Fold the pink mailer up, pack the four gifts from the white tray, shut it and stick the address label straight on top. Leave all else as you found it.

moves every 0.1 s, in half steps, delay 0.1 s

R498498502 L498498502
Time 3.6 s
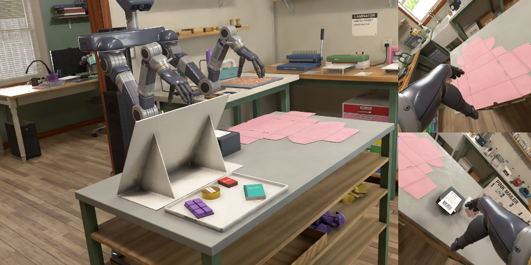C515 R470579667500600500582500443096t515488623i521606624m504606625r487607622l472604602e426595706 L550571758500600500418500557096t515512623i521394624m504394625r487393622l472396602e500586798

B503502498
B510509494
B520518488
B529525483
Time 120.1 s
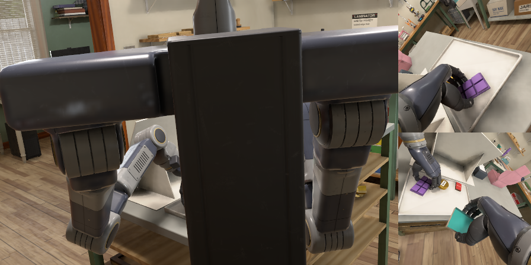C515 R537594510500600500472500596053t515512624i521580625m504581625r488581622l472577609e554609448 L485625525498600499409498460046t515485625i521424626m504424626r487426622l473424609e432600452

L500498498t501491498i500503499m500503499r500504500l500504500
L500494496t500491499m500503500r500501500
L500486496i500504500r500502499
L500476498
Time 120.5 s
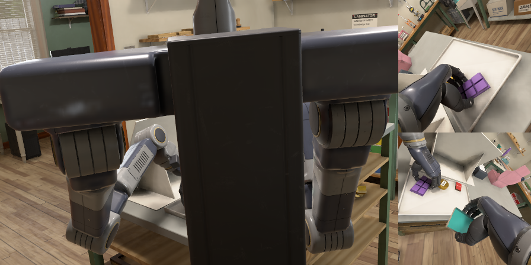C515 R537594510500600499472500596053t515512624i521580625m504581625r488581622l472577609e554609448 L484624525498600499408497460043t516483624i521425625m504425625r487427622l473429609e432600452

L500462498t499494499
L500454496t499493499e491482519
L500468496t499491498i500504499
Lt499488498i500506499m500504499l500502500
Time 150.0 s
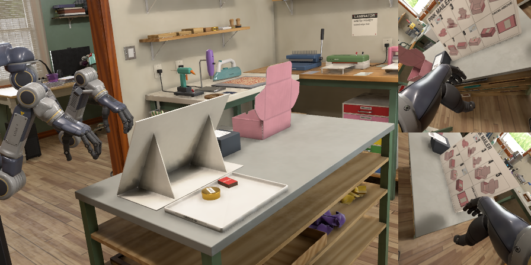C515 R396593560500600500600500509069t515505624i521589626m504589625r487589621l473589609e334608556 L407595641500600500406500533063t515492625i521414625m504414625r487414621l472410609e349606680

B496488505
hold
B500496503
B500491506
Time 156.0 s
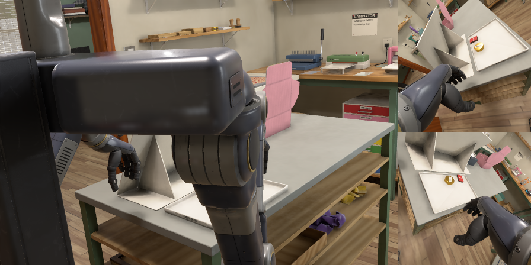C515 R519593481500600500509500600069t515505624i521589626m504589625r487589621l473589609e513608418 L441595505500600500451500413063t515492625i521414625m504414625r487414621l472410609e393606454

B500468518
B500474514
B500481510
B499489506
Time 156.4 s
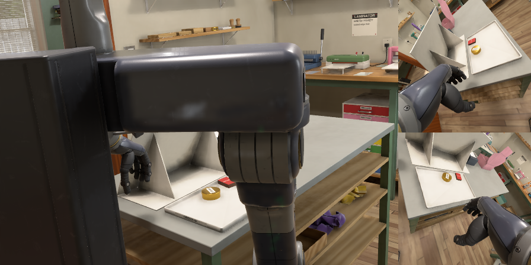C515 R528593480500600500503500600069t515505624i521589626m504589625r487589621l473589609e525608418 L449595500500600500456500410063t515492625i521414625m504414625r487414621l472410609e403606447

B500495503
B503494503
B507486507
B512475512
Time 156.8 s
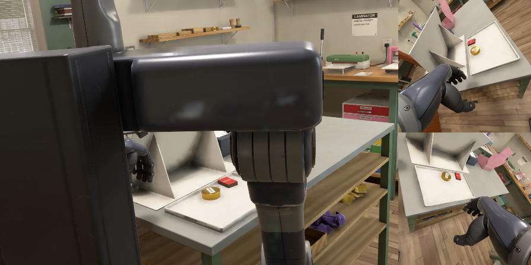C515 R529593481500600500502500600069t515505624i521589626m504589625r487589621l473589609e528608418 L450595499500600500458500409063t515492625i521414625m504414625r487414621l472410609e406606446

B517465516
B521457520
B524451524
B527447527
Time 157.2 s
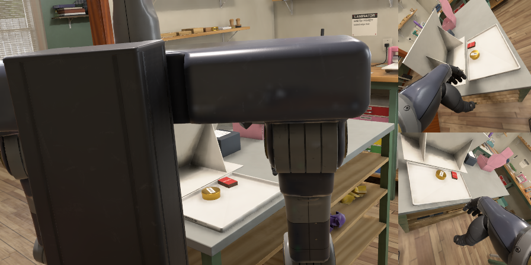C515 R540593488500600500497500600069t515505624i521589626m504589625r487589621l473589609e542608425 L461595502500600500462500408063t515492625i521414625m504414625r487414621l472410609e419606447

B528445528
B528444528
B528444527
B526447525
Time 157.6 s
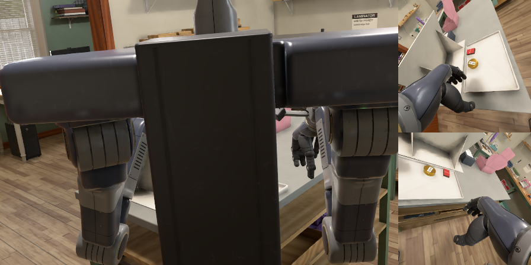C515 R557593501500600500488500599069t515505624i521589626m504589625r487589621l473589609e565608438 L477595509500600500470500405063t515492625i521414625m504414625r487414621l472410609e440606449

B524453523
B520459520
B516467516
B511477512
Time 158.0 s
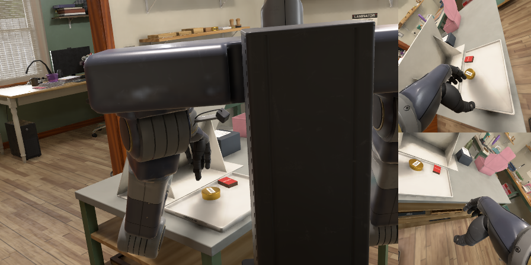C515 R573593513500600500481500598069t515505624i521589626m504589625r487589621l473589609e584608451 L492595515500600500477500403063t515492625i521414625m504414625r487414621l472410609e458606453

B507487507
hold
hold
hold
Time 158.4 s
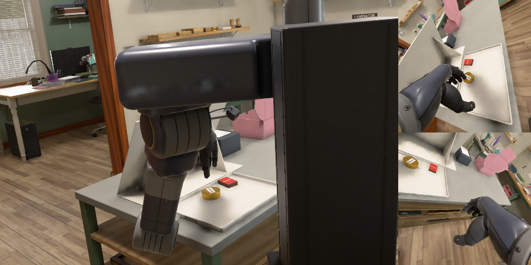C515 R577593517500600500479500598069t515505624i521589626m504589625r487589621l473589609e589608456 L495595517500600500479500402063t515492625i521414625m504414625r487414621l472410609e464606455

hold
hold
hold
hold
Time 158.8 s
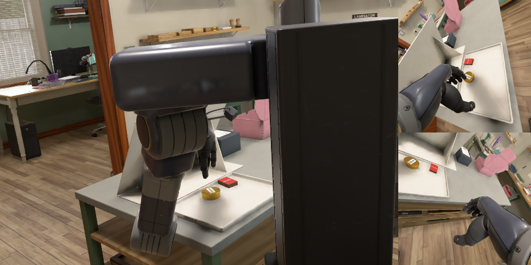C515 R576593517500600500479500598069t515505624i521589626m504589625r487589621l473589609e589608456 L495595517500600500479500402063t515492625i521414625m504414625r487414621l472410609e464606455

hold
R447506513500508500500t500498500i500501500m500501500r500502500l500503499 L453484483
R394512530500518500500t500497500i500502500m500503500r500503500l500504499 L406470469
R372516535500522500500 L386466466
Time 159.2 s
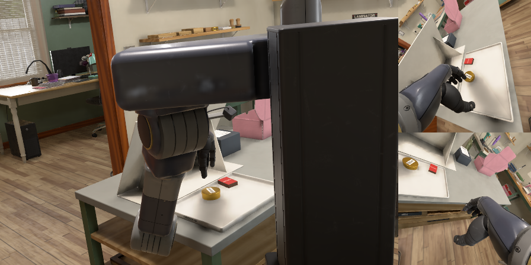C515 R572594519500600500481500598070t515505624i521589626m504589625r487589621l473590609e588608456 L491594516500600500479500402063t515492625i521414625m504414625r487414621l472410609e463606454

R374516537502520500500t500497500i500502500m500503500r500503500l500503499 L386466468e451486491
R378514541502520500500 L388468468e429476480
R382510541502520500500t500498500i500502500m500502500r500502500l499503499 L396472470e422472470
R382512539502520502500 L437482480e451482479
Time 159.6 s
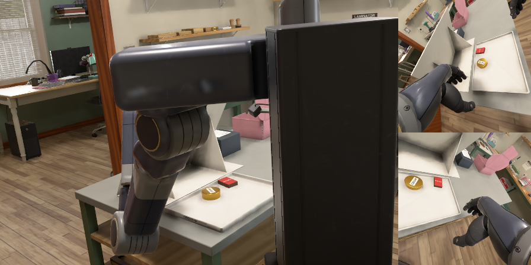C515 R544598527500600499497501600076t515501625i521592626m504593625r487593621l473593608e577604462 L466587509501600500479501402063t515492625i521414625m504414625r487414621l472410609e451603450

R384516539502520502500t500498500i500503500m500502500r500502500l500502499
R386518538500522502500
R388516540500522502500
R392516538502518502500m500501500
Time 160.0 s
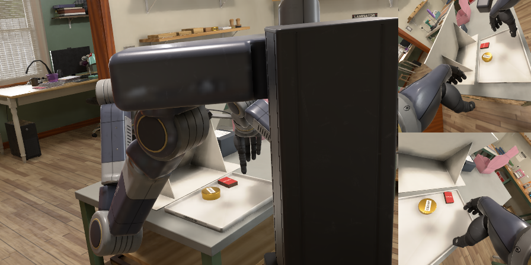C515 R514602538500600499516501599081t515499624i521595626m504595625r487595621l473594607e559591471 L458585507500600500479500402063t515492625i521414625m504414625r487414621l472411609e445601448

R398516534502518502500
R431510520500512502500
R474502505500504502500
L504498498
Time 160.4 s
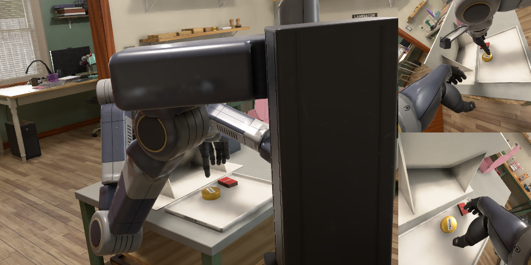C515 R495605544501600499526500597082t515499624i521595626m504595625r487595621l473594607e548581473 L457585507500600500479500402063t515492625i521414625m504414625r487414621l472411609e445601448

R506498500
hold
hold
hold
